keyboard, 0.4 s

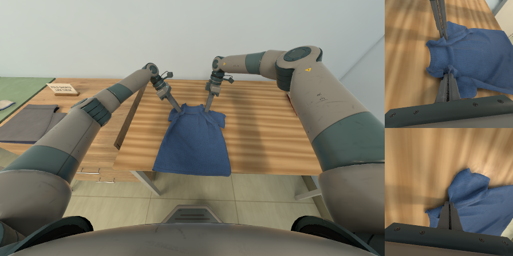R 88 551 575, -21 95 -25, 0 -26 -97, 3. L -81 551 575, 53 82 -22, 1 -26 -97, 3. Base. Head 0 52. Camera 574, 0 79 62, 100 0 0

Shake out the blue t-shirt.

R> d30 r1 x3 L> a32 r2 w1 x3
